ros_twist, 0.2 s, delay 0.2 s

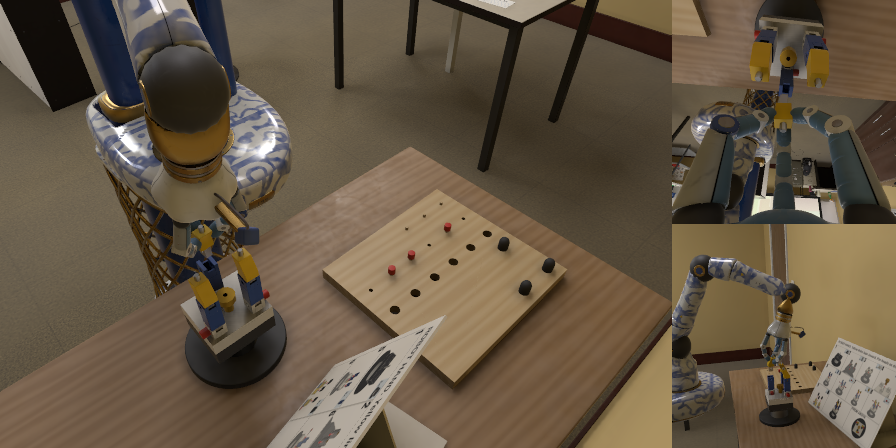R 413 -163 241, -32 1 -95, -41 -91 12, 15, tips 0 -18 146, 15 8 146, -9 5 144. Base. Camera 873 -322 704, -54 45 -71, 66 75 -2

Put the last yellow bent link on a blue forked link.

twist: {linear: {x: -0.001, y: 0.001, z: -0.002}, angular: {x: 0.00, y: 0.00, z: 0.00}}
gripper: {position: 0.000}
thumb: {thumb_x: 0.000, thumb_y: -0.020, thumb_z: 0.006}
index: {index_x: 0.030, index_y: 0.012, index_z: 0.015}
middle: {middle_x: -0.030, middle_y: 0.015, middle_z: 0.015}
cmd_vel: {linear: {x: 0.000, y: 0.000}, angular: {z: 0.00}}
